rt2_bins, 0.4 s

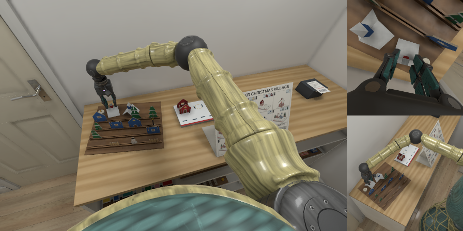R 893 37 81, 0 0 -100, 10 100 0, 37. Base. Head -24 49. Camera 122 -32 741, 61 -26 -75, -40 -92 0

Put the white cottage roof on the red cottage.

0 128 128 121 128 128 128 182 128 128 128 128 128
